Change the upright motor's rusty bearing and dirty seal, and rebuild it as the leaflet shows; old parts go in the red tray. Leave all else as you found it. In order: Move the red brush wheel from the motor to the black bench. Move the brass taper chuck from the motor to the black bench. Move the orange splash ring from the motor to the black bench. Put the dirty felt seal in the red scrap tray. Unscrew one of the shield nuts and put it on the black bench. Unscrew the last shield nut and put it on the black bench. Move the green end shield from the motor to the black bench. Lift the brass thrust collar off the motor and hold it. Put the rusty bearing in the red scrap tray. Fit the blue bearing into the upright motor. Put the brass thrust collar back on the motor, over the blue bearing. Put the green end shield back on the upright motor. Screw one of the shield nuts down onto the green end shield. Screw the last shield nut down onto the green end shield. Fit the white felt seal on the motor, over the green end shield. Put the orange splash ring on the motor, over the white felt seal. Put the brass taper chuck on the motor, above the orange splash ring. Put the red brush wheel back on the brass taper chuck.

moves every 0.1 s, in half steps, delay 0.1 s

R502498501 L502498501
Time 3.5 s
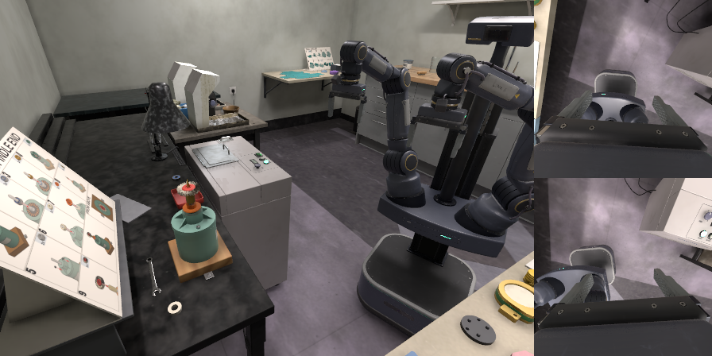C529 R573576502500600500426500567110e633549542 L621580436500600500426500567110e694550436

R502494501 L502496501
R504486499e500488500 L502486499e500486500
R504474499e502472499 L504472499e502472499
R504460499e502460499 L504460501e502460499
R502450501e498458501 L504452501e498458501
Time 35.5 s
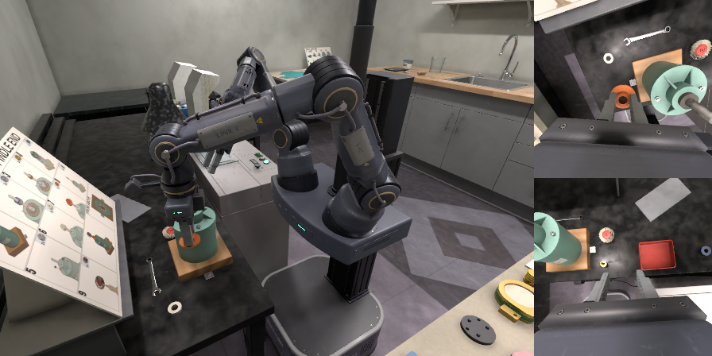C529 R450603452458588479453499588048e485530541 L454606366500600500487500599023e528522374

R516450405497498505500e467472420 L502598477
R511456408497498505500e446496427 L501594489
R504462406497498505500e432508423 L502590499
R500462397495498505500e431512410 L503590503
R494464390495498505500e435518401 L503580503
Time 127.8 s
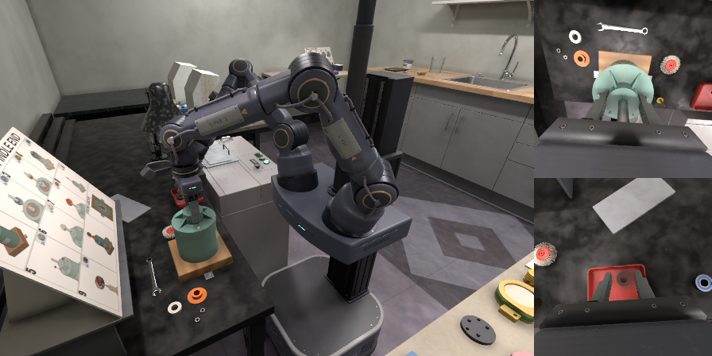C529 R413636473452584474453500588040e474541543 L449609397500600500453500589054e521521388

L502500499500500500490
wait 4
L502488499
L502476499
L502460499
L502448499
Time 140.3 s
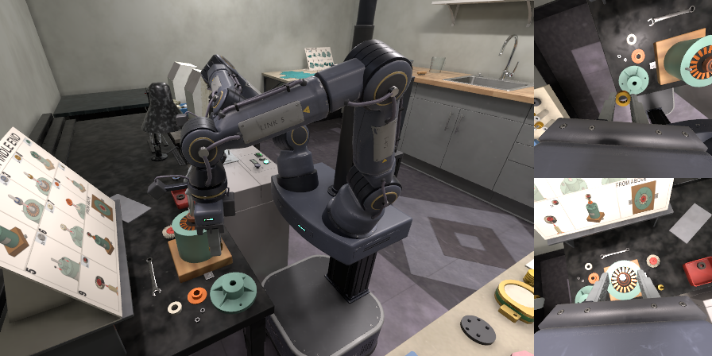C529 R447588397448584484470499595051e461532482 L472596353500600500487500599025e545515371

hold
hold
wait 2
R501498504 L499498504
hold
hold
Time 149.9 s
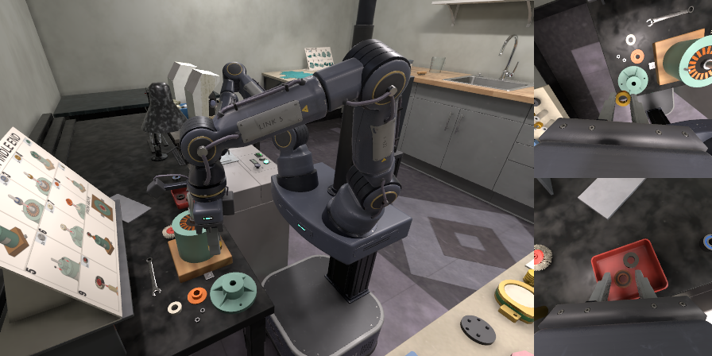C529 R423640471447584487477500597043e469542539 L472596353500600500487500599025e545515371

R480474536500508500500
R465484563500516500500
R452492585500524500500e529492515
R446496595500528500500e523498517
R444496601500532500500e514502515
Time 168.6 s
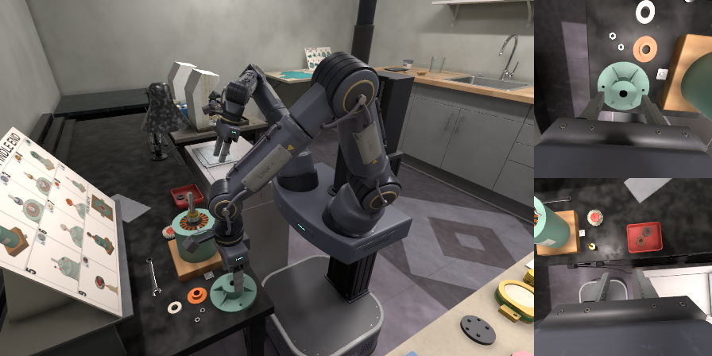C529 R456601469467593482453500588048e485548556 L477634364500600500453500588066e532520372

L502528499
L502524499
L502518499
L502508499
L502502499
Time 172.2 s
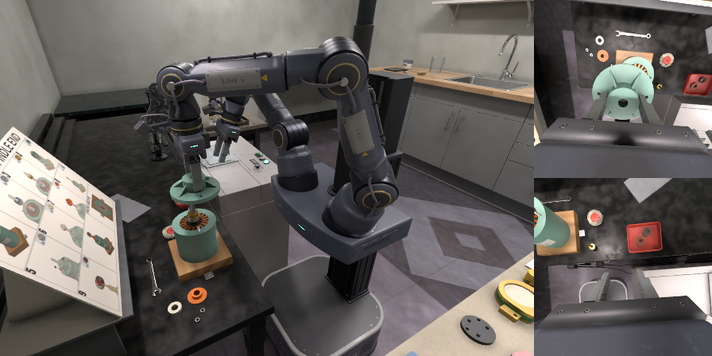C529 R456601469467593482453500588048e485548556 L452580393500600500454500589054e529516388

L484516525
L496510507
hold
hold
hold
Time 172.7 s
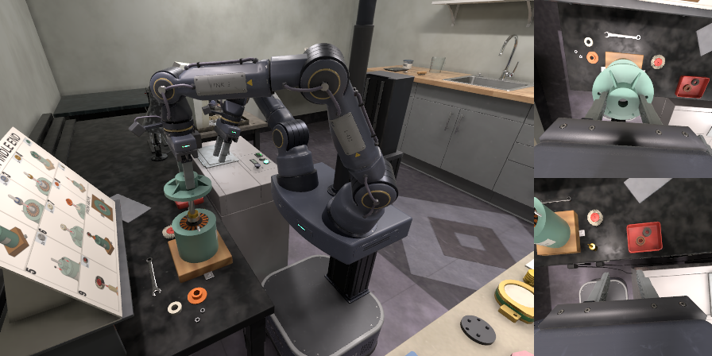C529 R456601469467593482453500588048e485548556 L448583397500600500454500589054e526517389

L504508499500498500500
L504522499
L504534499
L502538499
L502536499
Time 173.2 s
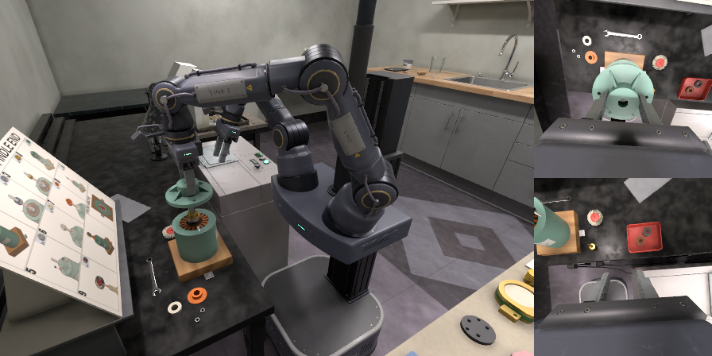C529 R456601469467593482453500588048e485548557 L448589397500600500453500588054e526518389

L504530499
L504522499
L504518499
L502510499
hold
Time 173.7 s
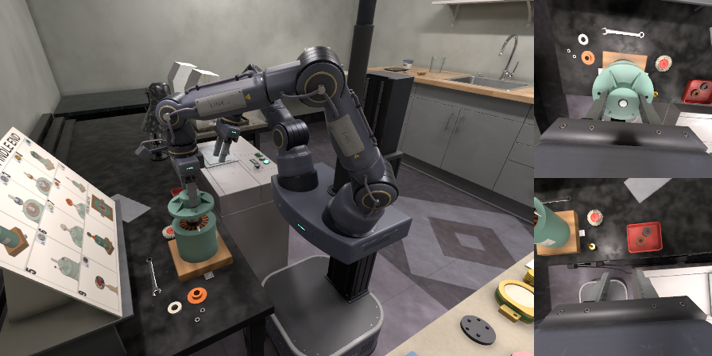C529 R456601469467593482453500588048e485548557 L449597397500600500453500588054e524519389

hold
hold
L504510499
L504524499
L504532499
L502528499
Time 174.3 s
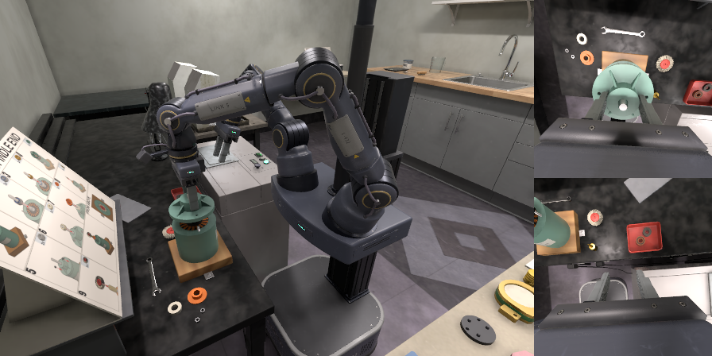C529 R456601469467593482453500588048e485548557 L448600397500600500453500588054e524519389

L502522499
L504516499
L504514499
L503512497
L502512499
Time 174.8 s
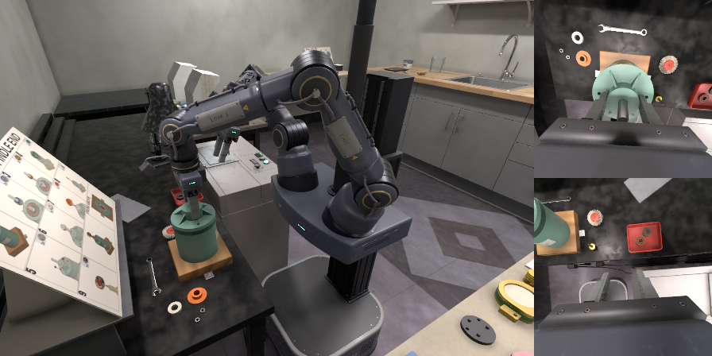C529 R456601469467593482453500588048e485548557 L448606397500600500453500588054e522521388

L502512499
hold
L504500499
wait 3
L502502499500500500514
L502502499500500500513
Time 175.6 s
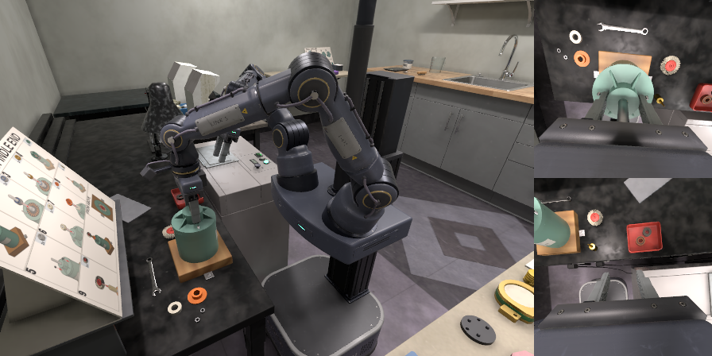C529 R456601469467593482453500588048e485548556 L448609397500600500453500588054e521521388

hold
hold
hold
hold
L504476499
L504454499
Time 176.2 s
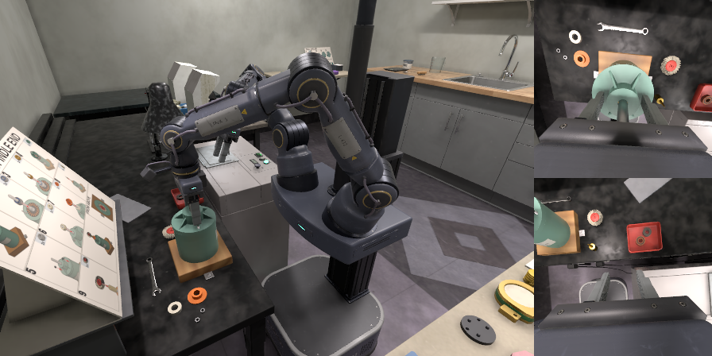C529 R456601469467593482453500588048e485548556 L448610397500600500453500588067e521521388

L502434499
L501426498500500500460
L503422489500496500460
L506430476500490500460
L511448447500480500500
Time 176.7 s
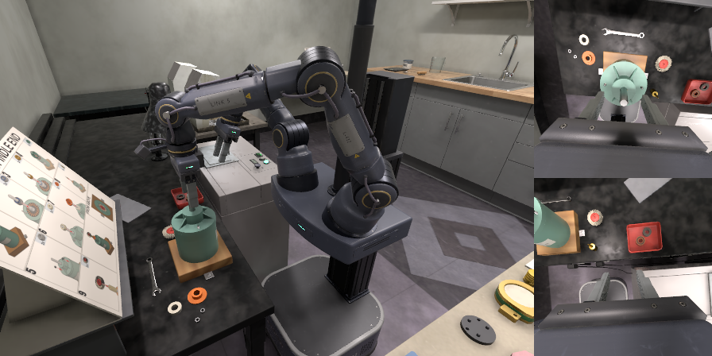C529 R456601469467593482453500588048e485548556 L449594396500600500452500588067e525518389

L515474422502472499500
L517504413502468499473
L517524413500464500500
L515540424498464501500
L515550430500464500500
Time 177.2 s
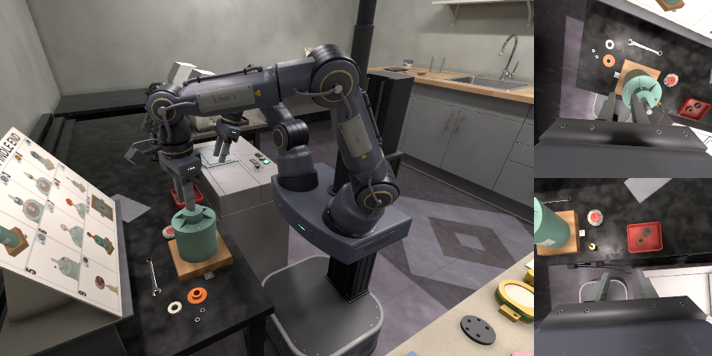C529 R456601469467593482453500588048e485548556 L452589378500600500432500573026e529518383

L512556441500464500500
L512562443500464500500
L512562449500464500500
L512566449498464501500
L510570452498464501500
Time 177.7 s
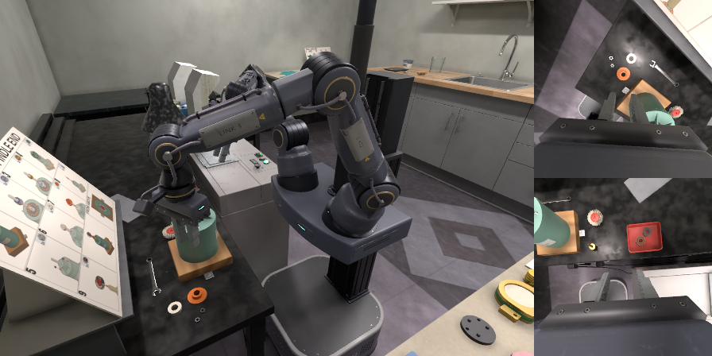C529 R456601469467593482453500588048e485548557 L455605362500600501412500547026e527520378

L509572454500464500500
L509580456500464500500
L508582461501466502500
L507578465501470502500
L507570471498474501500
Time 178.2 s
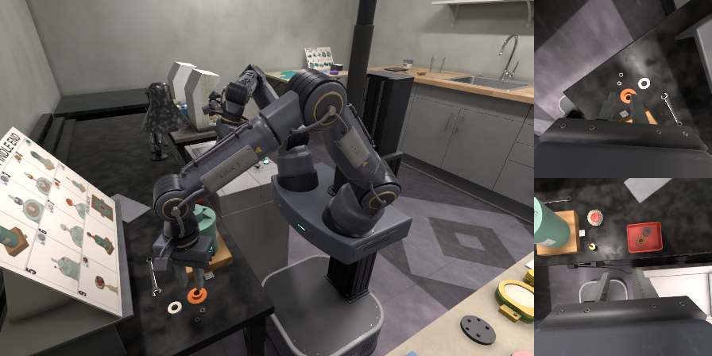C529 R456601469467593482453500588048e485548557 L457625350500600500401500515026e520527374

L506552482498486501500
L504534491
L503516497
L502504499
hold
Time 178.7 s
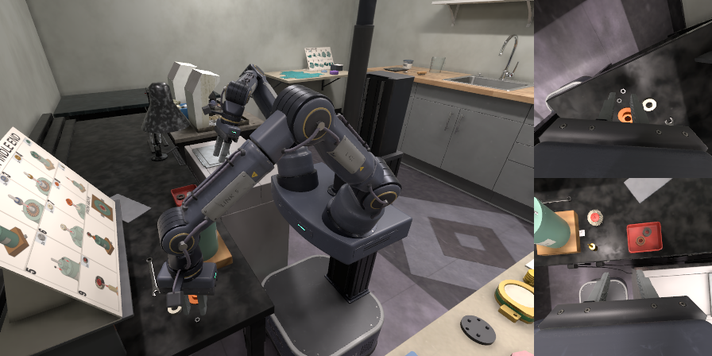C529 R456601469467593482453500588048e485548557 L457638346500600500400500504026e515533371

hold
hold
L502512499500494500500
L501524502500488500500
L501530502500488500500
L502530501501492502500
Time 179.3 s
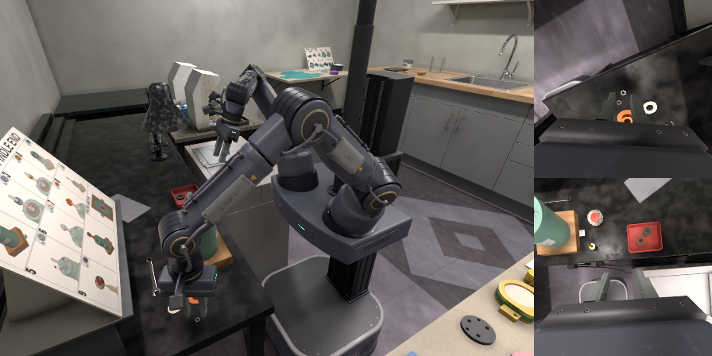C529 R456601469467593482453500588048e485548557 L457640346500600500400500500026e514534371

L504524499
L502518499
L502510499
L502504499500500500500
hold
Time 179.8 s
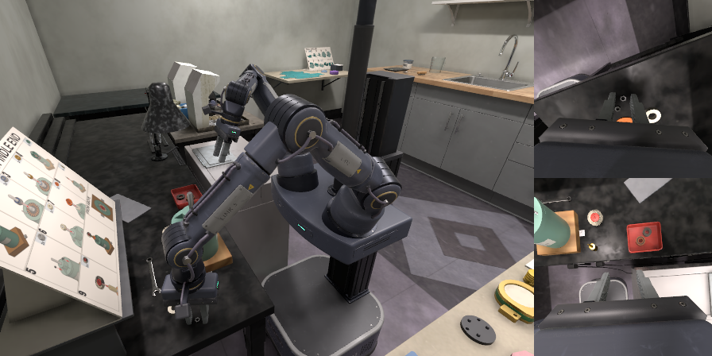C529 R456601469467593482453500588048e485548557 L457646346500600500400500496026e512537371

L500498500500500500474
hold
L502498499
hold
hold
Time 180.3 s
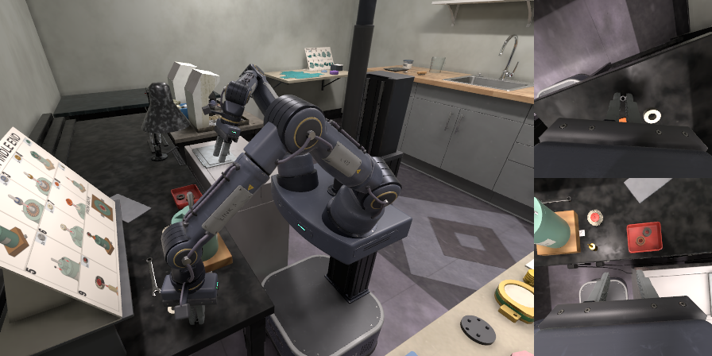C529 R456601469467593482453500588048e485548557 L457646346500600500400500496009e512537371

hold
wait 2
L502478499
L501454504500498500500
L500434515500486500500
L499428527500472500500
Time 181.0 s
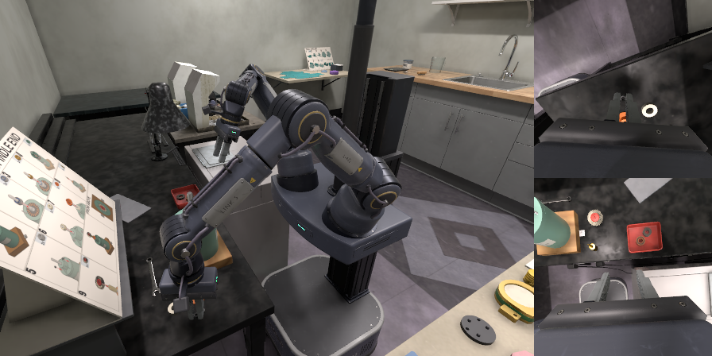C529 R456601469467593482453500588048e485548557 L457640346500600500400500494009e513534371

L499432537500464500500
L500434546500462500500
L499442550500460500500e519472534
L499448550500460500500
L497450552502460499500
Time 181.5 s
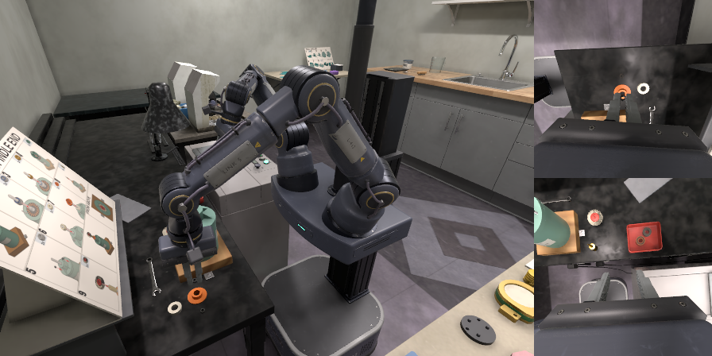C529 R456601469467593482453500588048e485548557 L456623357499600500408499462009e519525381

L497450552502462499500
L497452552500462500500
L498454554500462500500
L498454556500462500500
L497454559500462500500
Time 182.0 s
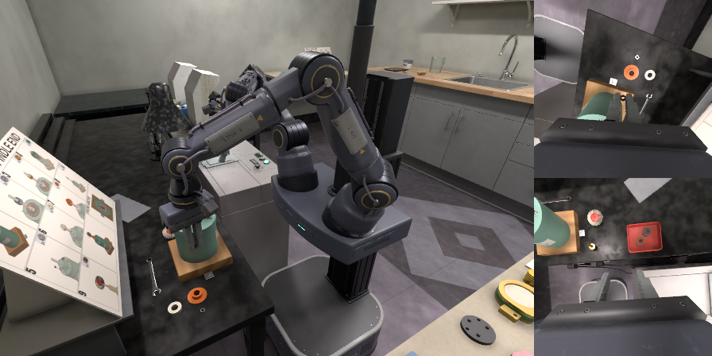C529 R456601469467593482453500588048e485548556 L455611372500600500427500432009e523520391

L497458561500466500500
L499462558500470500500
L499476544500482500500
L500490531500490500500
L502500516
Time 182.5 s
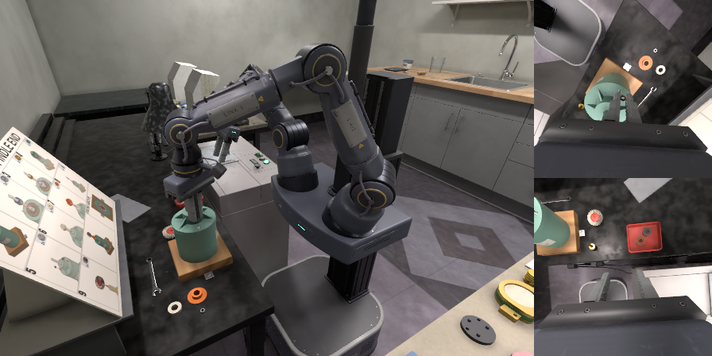C529 R456601469467593482453500588048e485548556 L454602386500600500446499416009e526516400

L502500506
L502498499
hold
L502500499
L502510499
L502522499
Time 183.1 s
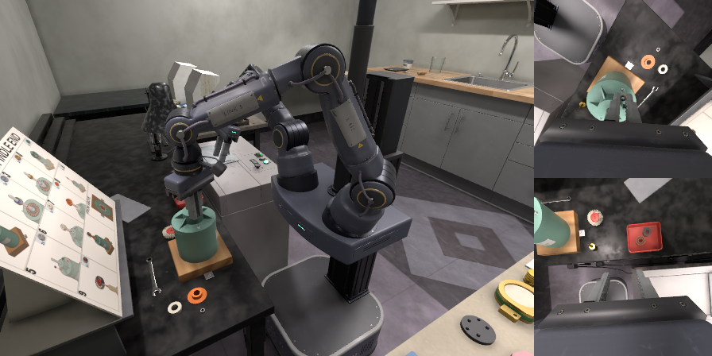C529 R456601469467593482453500588048e485548556 L453603387500600500447500415009e526517401

L502528499
L504526499
L501520498
L502514499
L502510499
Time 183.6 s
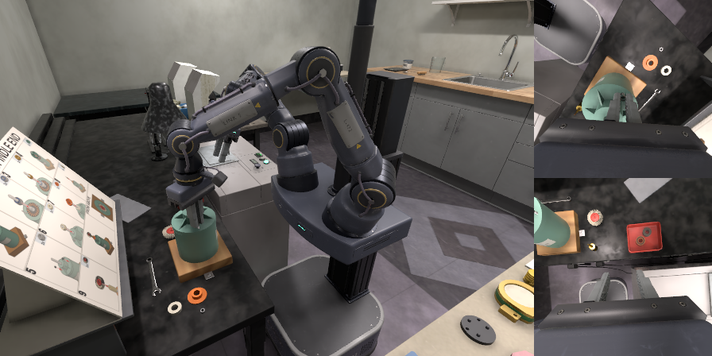C529 R456601469467593482453500588048e485548556 L453609387500600500447500415009e524518401

L504510499
hold
hold
L501500498500536500500
L501500498500574500500
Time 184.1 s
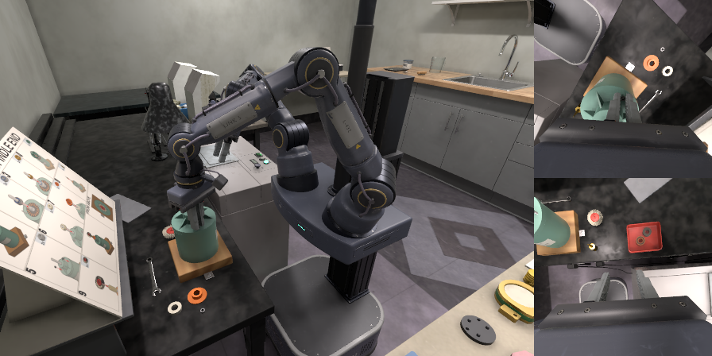C529 R456601469467593482453500588048e485548556 L453610387500600500445500417009e523518401

L501500498500598500500
L501500498500610500500
L501500498500614500500
L501500498500614500500
L501500498500616500500
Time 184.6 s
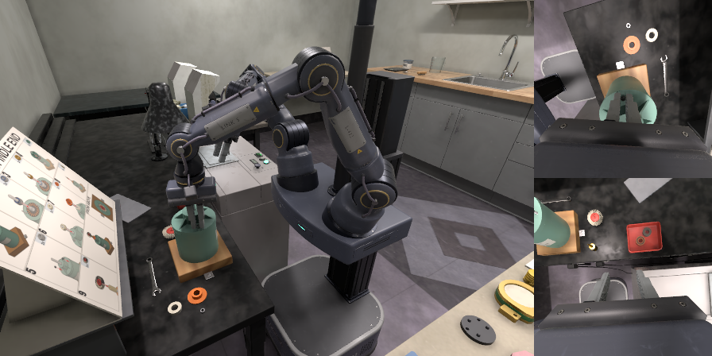C529 R456601469467593482453500588048e485548556 L454610387500600500400500495009e524518394

L499500498500616500500
L499500498500618500500
L499500498501616502500
L499500498501616502500
L499500498501614502500
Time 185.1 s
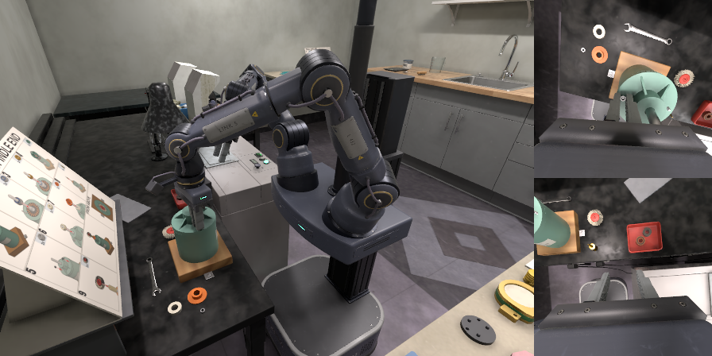C529 R456601469467593482453500588048e485548556 L454611387500600500445500584009e525520385

L499500498500614500500
L498500499500614500500
L498500499501616502500
L498500501501616502500
L498500501501614502500
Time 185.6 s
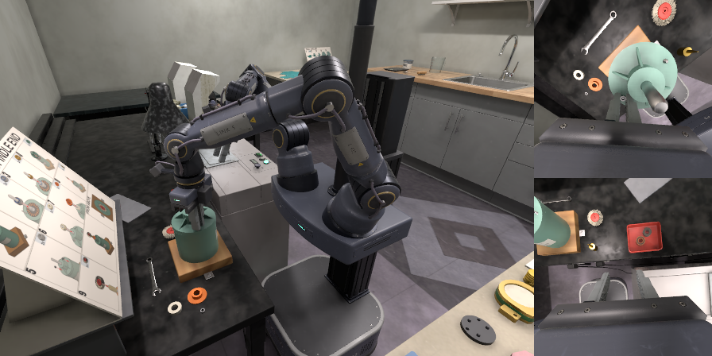C529 R456601469467593482453500588048e485548556 L454611387501600500544500590009e525522377

L498500501501616502500
L498500501502614501500
L498500501501616502500
L500500500501614502500
L501500502501614502500
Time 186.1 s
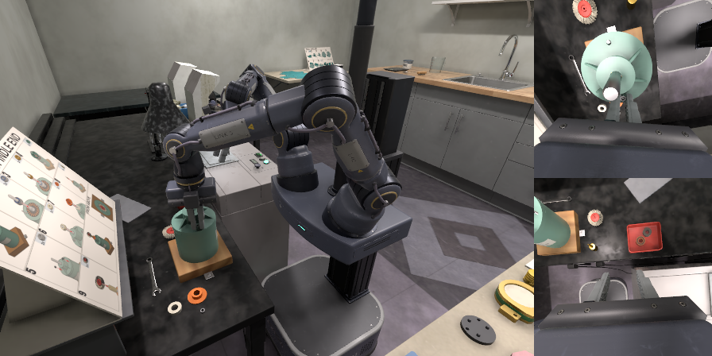C529 R456601469467593482453500588048e485548556 L454611387500600500600500507009e525526370

L501500502500616500500
L501500502500612500500
L501500502502604499500
L501500502502588499500
L500498500501556502500
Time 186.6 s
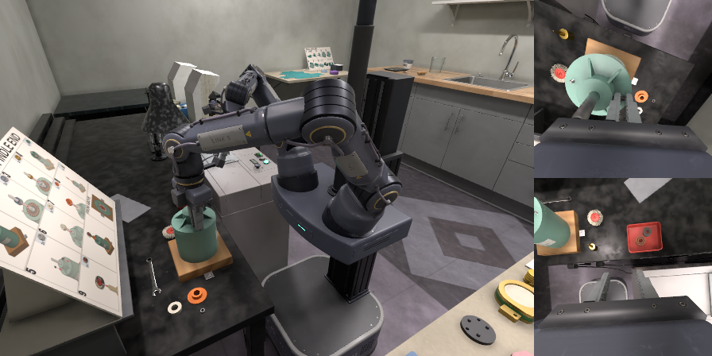C529 R456601469467593482453500588048e485548557 L454611387501600500561499421009e525530363

L502496499501522502500
hold
hold
L502496499500500500515
L502496499500500500504
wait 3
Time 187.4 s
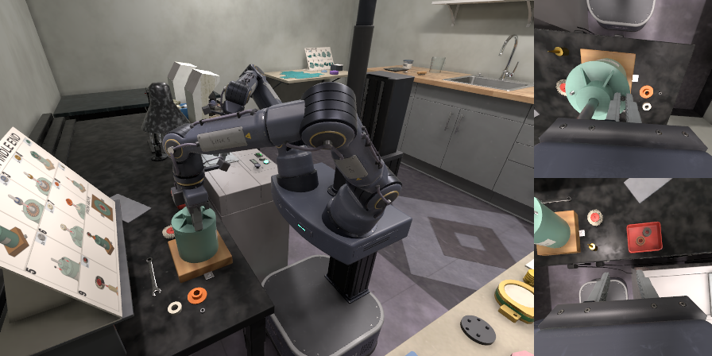C529 R456601469467593482453500588048e485548557 L453611387500600500546500411013e525531362

L502498501
L502498501500494500500
L502500499500464500500
L502500499500430500500
L502498499500406500500
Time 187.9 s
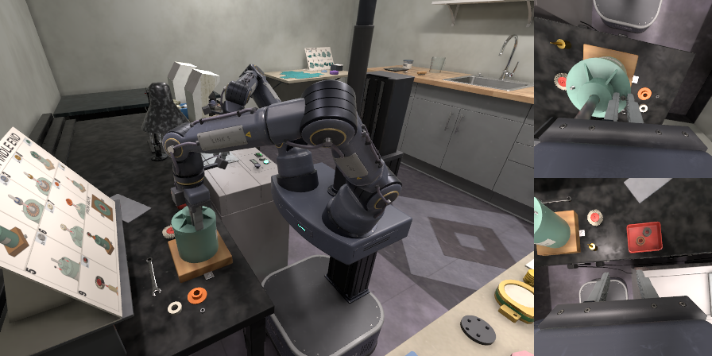C529 R456601469467593482453500588048e485548557 L453610387500600500561500421013e525530363

L502498499500392500500
L502498499500388500500
L502500499500388500500
L502500501500386500500
L502500499500386500500
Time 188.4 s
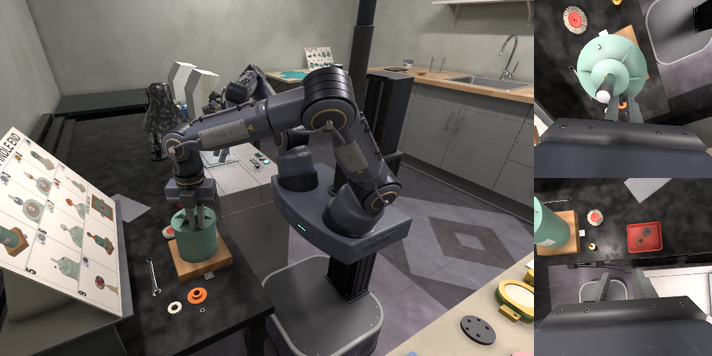C529 R456601469467593482453500588048e485548556 L453610387500600500600500509013e525526369

L502498499500388500500
L502498499500388500500
L502498499498386501500
L502498499498388501500
L504498499500384500500
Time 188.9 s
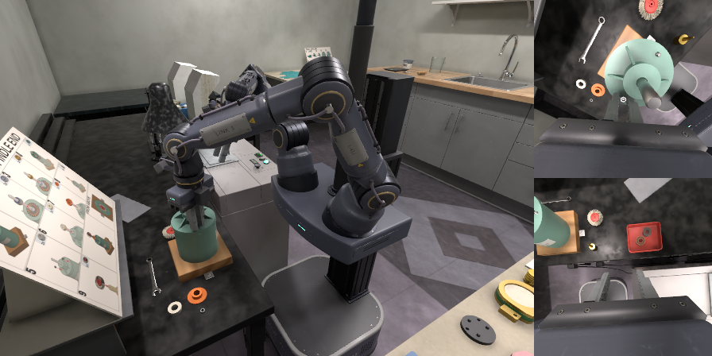C529 R456601469467593482453500588048e485548556 L453610387500600500543500590013e525522376

L504500499500388500500
L502500499500386500500
L502500499500386500500
L502498499500384500500
L502498499500388500500
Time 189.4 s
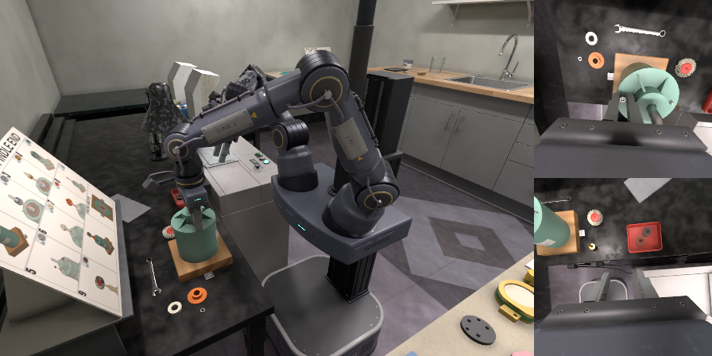C529 R456601469467593482453500588048e485548556 L453610387501600500444500583013e525520384

L502498499501386502500
L502500499501388502500
L502500501500386500500
L502500501500386500500
L502498499500384500500e495498530
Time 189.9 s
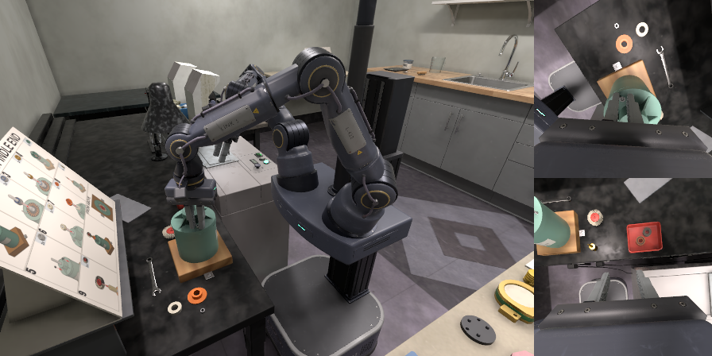C529 R456601469467593482453500588048e485548556 L453611387500600500400500493013e524519392

L504498499500388500500
L504498499500398500500
L502500499500414500500
L502500499500448500500
hold
